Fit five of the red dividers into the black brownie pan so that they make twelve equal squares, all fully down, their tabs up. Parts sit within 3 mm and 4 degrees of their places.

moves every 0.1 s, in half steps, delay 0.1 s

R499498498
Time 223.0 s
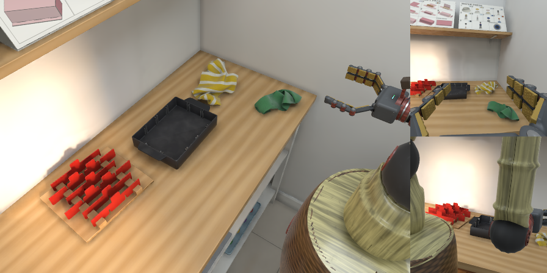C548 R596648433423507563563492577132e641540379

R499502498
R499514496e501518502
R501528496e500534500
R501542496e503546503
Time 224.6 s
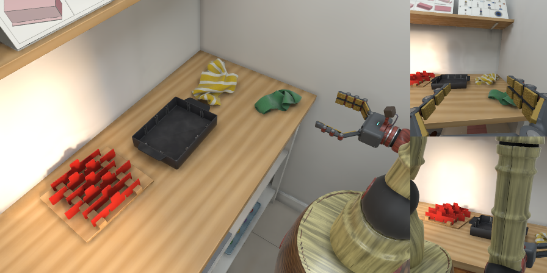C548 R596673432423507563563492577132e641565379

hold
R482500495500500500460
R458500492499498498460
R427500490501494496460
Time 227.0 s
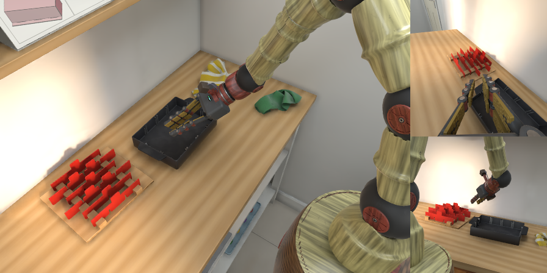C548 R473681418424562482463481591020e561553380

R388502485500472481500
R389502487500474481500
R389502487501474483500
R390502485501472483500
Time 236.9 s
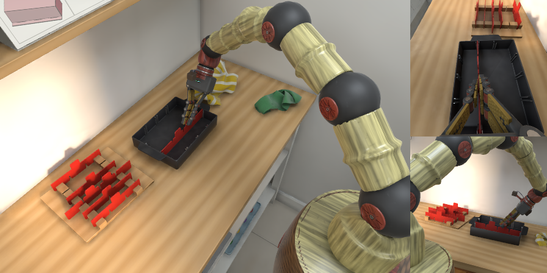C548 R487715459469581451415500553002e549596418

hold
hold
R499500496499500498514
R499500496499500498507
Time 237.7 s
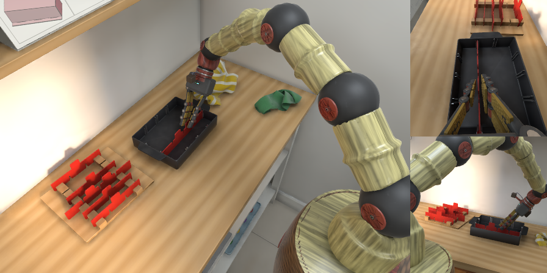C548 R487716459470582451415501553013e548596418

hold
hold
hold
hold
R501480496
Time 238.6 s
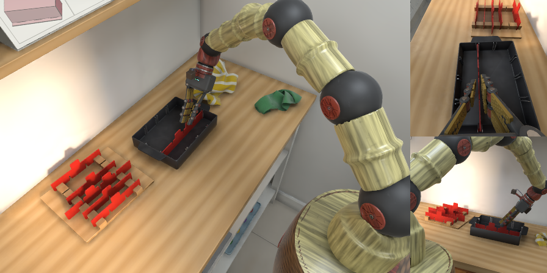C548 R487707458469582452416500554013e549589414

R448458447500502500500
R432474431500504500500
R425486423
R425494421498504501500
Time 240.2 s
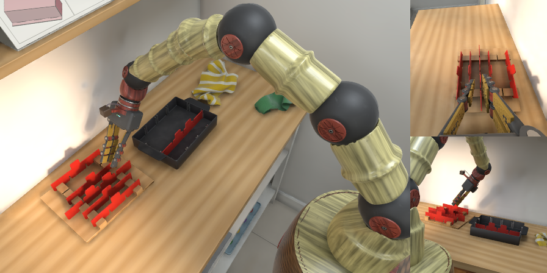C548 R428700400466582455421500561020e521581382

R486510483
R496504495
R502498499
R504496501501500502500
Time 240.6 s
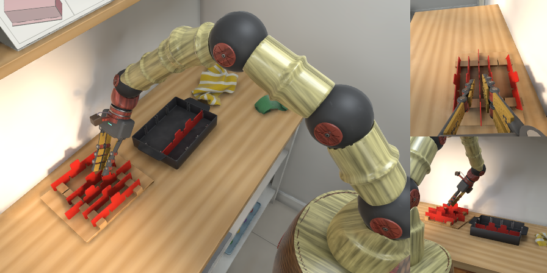C548 R424703397465582455421501562020e519582381

hold
hold
hold
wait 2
R505496503
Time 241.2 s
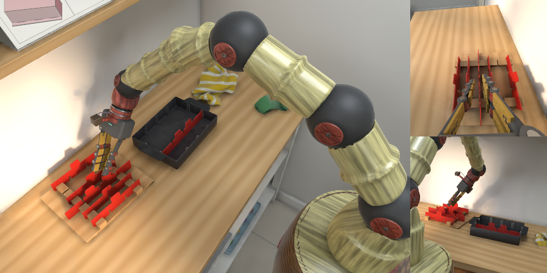C548 R425703397465582455421500562020e519582381

hold
hold
hold
R503510501
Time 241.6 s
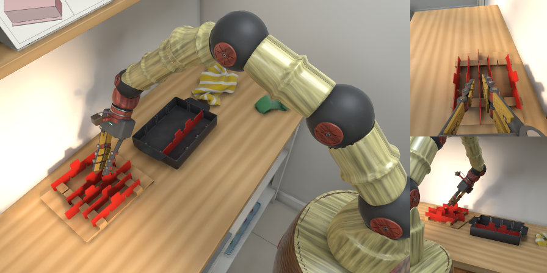C548 R425703397465582455421500562020e519582381

R503526501
R503538501
R503538501500500500480
R504534501
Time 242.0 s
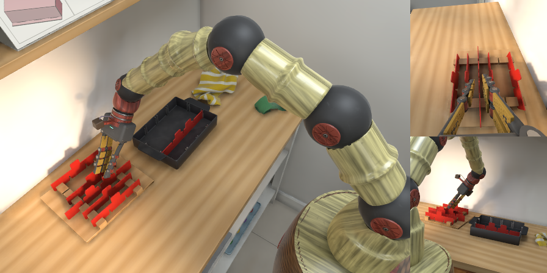C548 R425709397465582455421500562020e517587382

R504526499
R504510499
R504500499
hold
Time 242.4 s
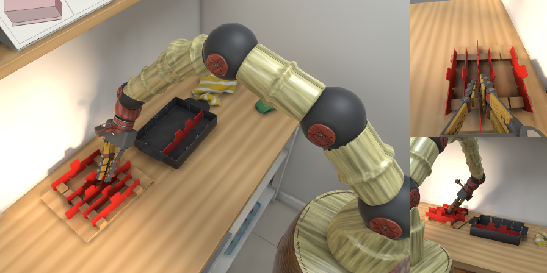C548 R425714397465582455421500562003e516589383

R503496501
hold
hold
hold
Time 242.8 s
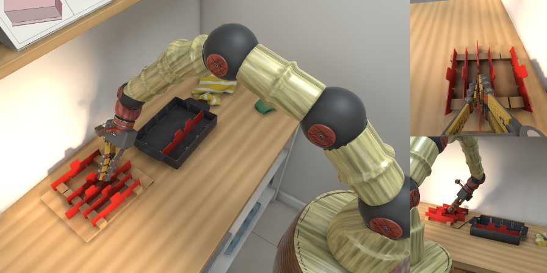C548 R425714397465582455421500562002e516589383

R504476499
R504454499
R502428499
R504418501
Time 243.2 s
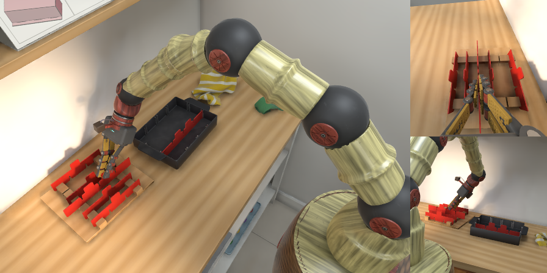C548 R425706397465582455421500562002e518584381

R503426501
R504446499
R502470499
hold
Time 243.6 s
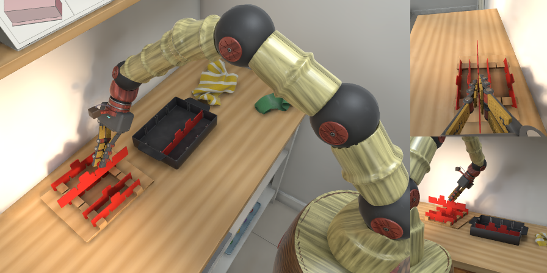C548 R425695397465582455421500562002e521578379

hold
R503496501
R505494503
R513492515
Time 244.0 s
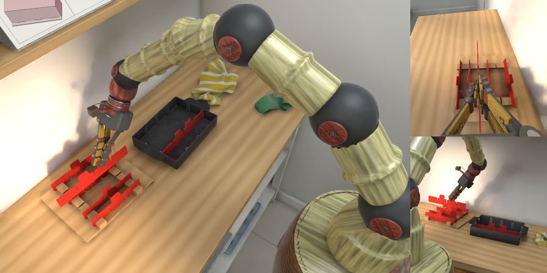C548 R425695397465582455421500562002e521578380

R524488530
R542488554499498503500
R555492573
R565496586498496501500
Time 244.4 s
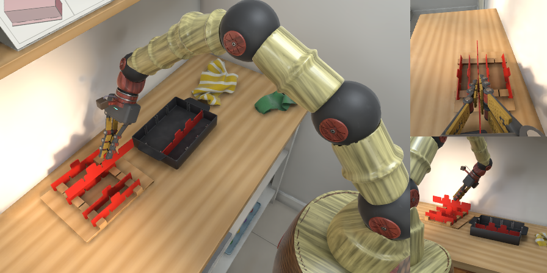C548 R432693408464582454421500561002e526578385

R567496592498496501500
R567498592498496501500
R569498591498496501500
R569498591498496501500
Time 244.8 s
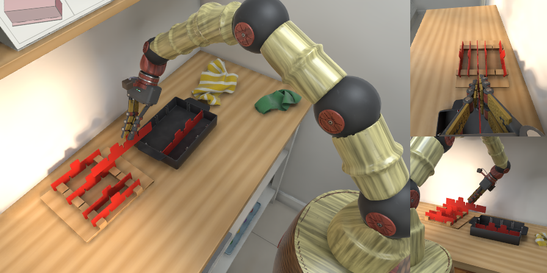C548 R446693428465580452419500559002e532582396

R569498591498496501500
R566496590499496503500
R566496590499494503500
R566498588
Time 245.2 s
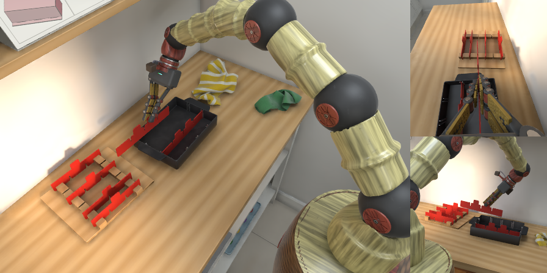C548 R460693448466579449417500556002e539589408

R562500583500496500500
R553504569
R543506556500498500500
R528508535
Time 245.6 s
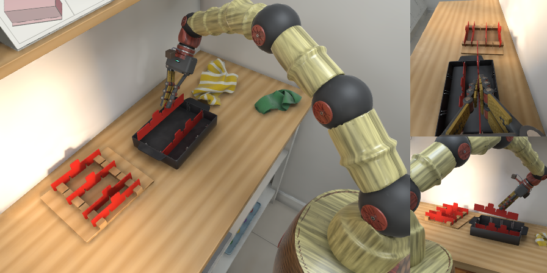C548 R472695464467579448416500554002e544597417

R516510518
R508506504
hold
hold
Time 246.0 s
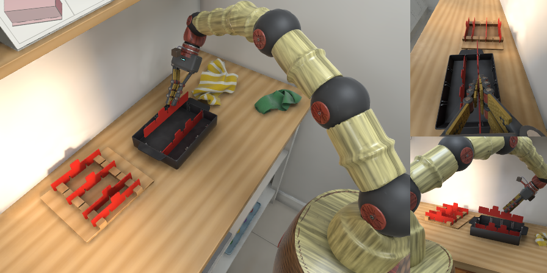C548 R474697467467579448416500554002e545600419

hold
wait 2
R498496494
hold
hold
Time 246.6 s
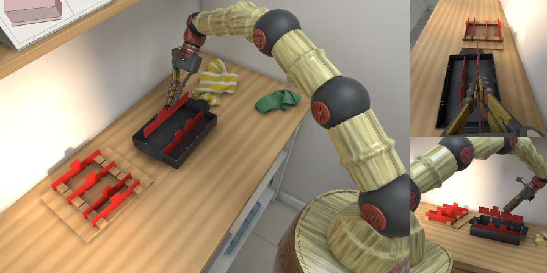C548 R473697467467579448416500554002e545600419

R501496496
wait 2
R501508497
R500524500
R503534501
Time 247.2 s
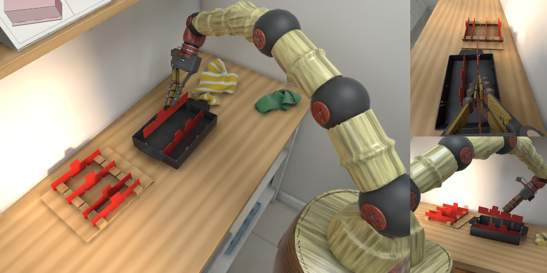C548 R473698467467579448416500554002e544602419

R503534503
R506532505
R508528504
R504528499504500499500
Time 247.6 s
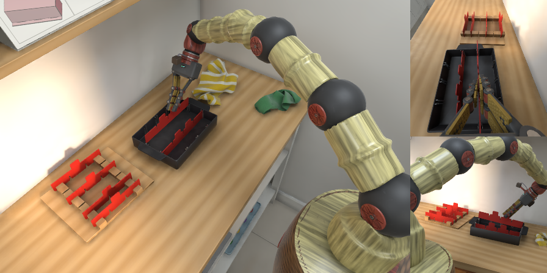C548 R474706469467579448416501554002e544608421

R500532494508500498500
R500534494507500496500
R500532494
R499518496504502499500
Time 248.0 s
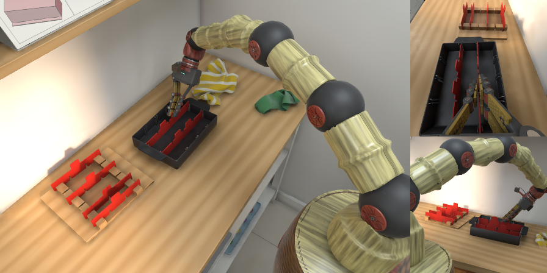C548 R474714468469581451416500554002e543610421

R501504496
R501498496504500499500
hold
R501498496501500497514
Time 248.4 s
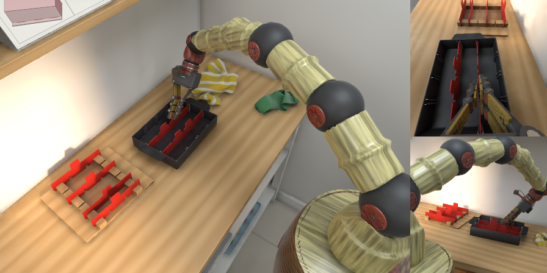C548 R474715468468581451416500554002e543610421

R501498496502500499507
hold
Re489510506
hold
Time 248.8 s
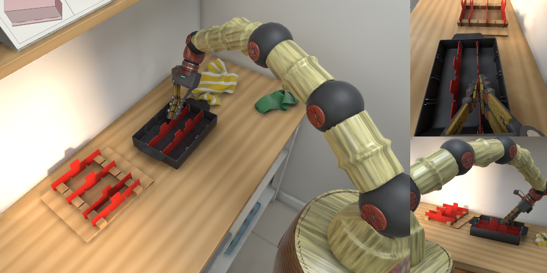C548 R474715468468582452416500554011e543609421

hold
hold
hold
hold
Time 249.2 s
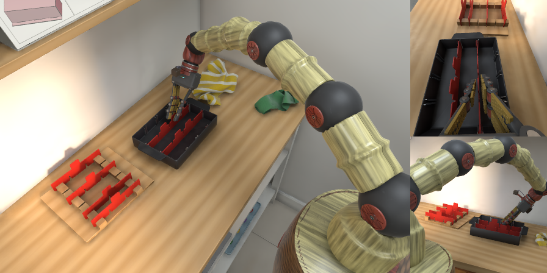C548 R474716468469582452416500554013e543609421

hold
R501478496
R499458496500500500507
R495438491
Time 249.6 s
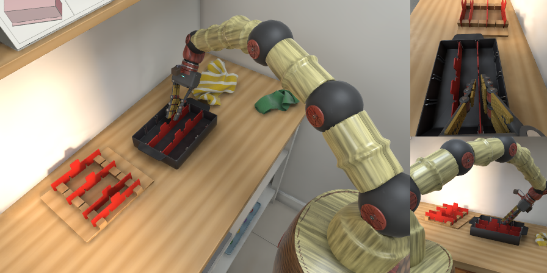C548 R473711468469582452416500554013e543606420

R487434479
R465442457
R445460433500502500500
R432480417
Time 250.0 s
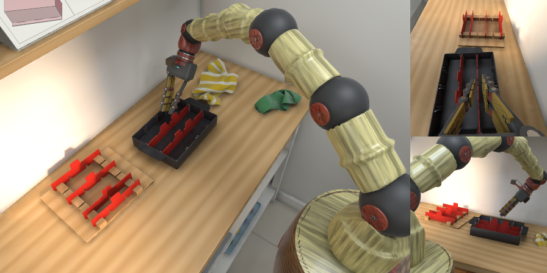C548 R467701460468582452416500555020e540596414

R426488414500504500500
R426496412
R428494414500504500500
R428496414
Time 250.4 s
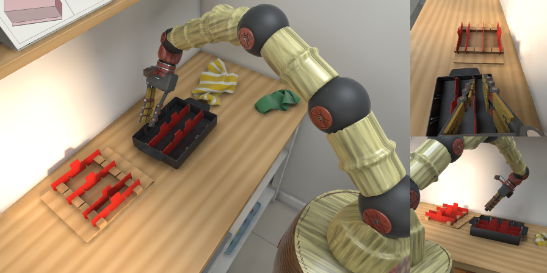C548 R451700442468582453418500557020e533590404

R426494414500504500500
R428496412498504501500
R428494414499504503500
R428496414501504502500
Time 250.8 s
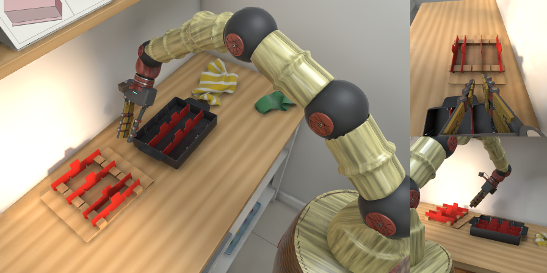C548 R435700423467582454419500559020e525588394

R429496416501504502500
R430496417500504500500
R433498421498504501500
R443500432
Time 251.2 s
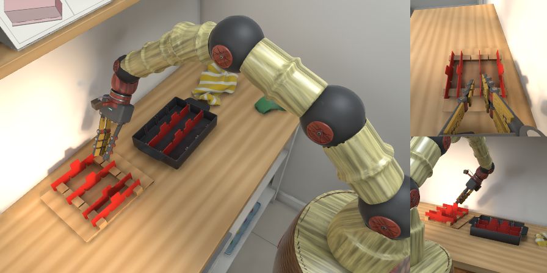C548 R419700405466582455421500561020e517588385

R458504446
R475508466
R487510479
R498506492
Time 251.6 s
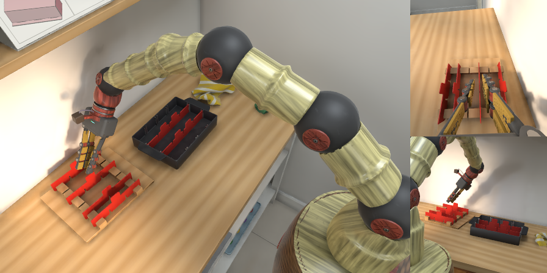C548 R412702397465582455421501561020e513590381

Re489508504
hold
hold
R503510501
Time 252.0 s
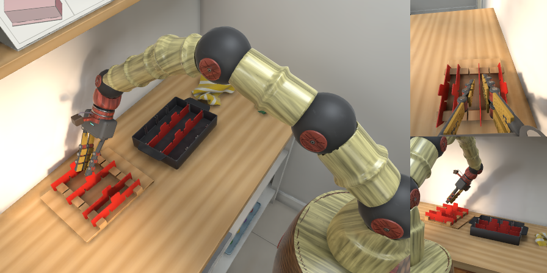C548 R412703396465582454421500561020e512590381

R501526504
R503538503500502500500
R503538501501502502480
R504532499
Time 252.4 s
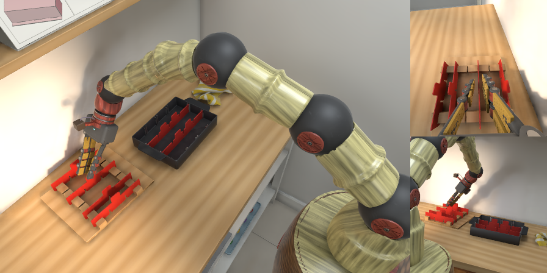C548 R411710397465582455421500562020e511594382

R504524499
R504510501500500500500
hold
hold
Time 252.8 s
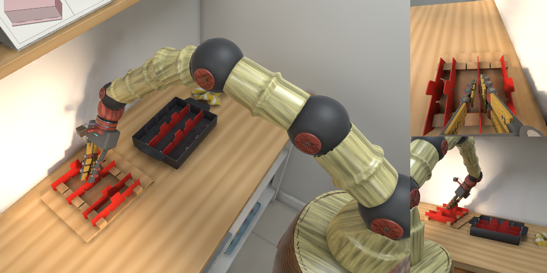C548 R411714397464582455421500562004e510597382

hold
hold
hold
hold
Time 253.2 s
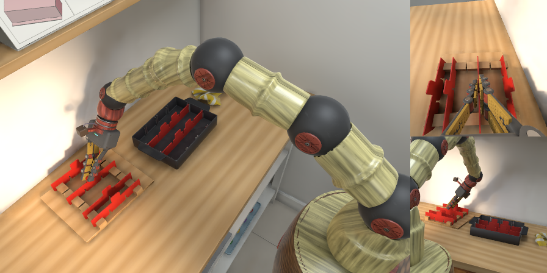C548 R411714397464582455421500562002e510597382

hold
R505496503
hold
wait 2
R504476499
